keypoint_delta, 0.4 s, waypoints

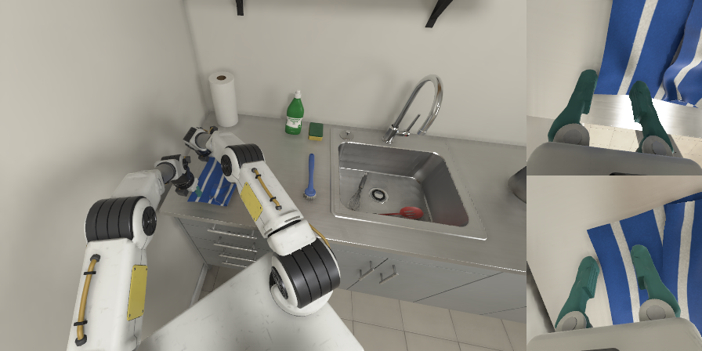R -221 714 665, 7 90 42, 99 0 -17, 36. L -267 713 479, 2 98 17, 97 2 -22, 36. Camera 1658, 0 79 62, 100 0 0

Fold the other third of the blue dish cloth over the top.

R500514500499500501499500501 L502516500
